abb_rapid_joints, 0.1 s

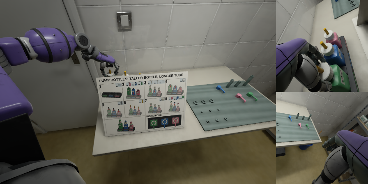R joints 95 84 -40 109 -96 89 -157, 438 -400 409, 0 0 -100, 100 0 0, 96, tips 15 -12 123, 21 106 124, 4 106 125, -13 107 122. L joints 92 88 -82 85 112 -48 -39, 454 497 174, -1 1 -100, -91 41 2, 48, tips 15 -15 125, 24 -78 126, 5 -77 125, -10 -41 61. Torso joints 470. Base. Head 37 46. Camera 132 49 560, 56 42 -71, 60 -80 0
T_ROB_R: MoveAbsJ [94.5,83.8,-39.6,109.2,-95.7,88.7,-156.9], vmax, fine, tool0;
T_ROB_R: g_MoveTo 96.0;
T_ROB_R: Set_thumb [15.0,-12.0,123.1];
T_ROB_R: Set_index [21.1,105.7,124.2];
T_ROB_R: Set_middle [4.0,106.2,125.3];
T_ROB_R: Set_ring [-12.5,106.7,121.6];
T_ROB_L: MoveAbsJ [91.6,88.3,-82.0,84.5,112.5,-47.8,-38.7], vmax, fine, tool0;
T_ROB_L: g_MoveTo 47.6;
T_ROB_L: Set_thumb [14.8,-15.0,124.6];
T_ROB_L: Set_index [23.8,-78.1,125.8];
T_ROB_L: Set_middle [5.4,-77.1,125.0];
T_ROB_L: Set_ring [-10.5,-41.1,60.5];
Set_torso [469.8];
Set_base [0.0,0.0,0.0];
Set_head [37.1,45.6];

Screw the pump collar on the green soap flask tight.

T_ROB_L: MoveAbsJ [90.1,91.7,-81.7,94.9,90.8,-40.5,-2.5], vmax, fine, tool0;
T_ROB_L: Set_thumb [14.8,-15.5,124.6];
T_ROB_L: Set_index [23.8,-78.5,125.8];
T_ROB_L: Set_middle [6.4,-78.1,126.0];
T_ROB_L: Set_ring [-10.5,-40.1,65.5];
